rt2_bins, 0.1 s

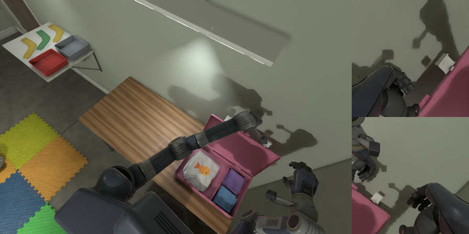R 518 -297 477, 51 4 -86, 86 7 51, 44, tips 15 17 124, 21 76 125, 4 77 125, -13 77 122, -27 79 109. L 668 -100 376, 8 -3 -100, -93 35 -8, 28, tips 15 -25 124, 21 -68 125, 4 -69 125, -13 -69 122, -27 -71 109. Base. Camera 113 18 1161, 43 25 -87, 58 -81 6

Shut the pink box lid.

0 128 128 128 128 128 128 136 128 128 128 128 128 128 128 128 128 128 128 128 128 128 128 127 128 124 128 128 128 179 128 128 128 128 128 128 128 128 128 128 128 128 128 128 128 128 128 128
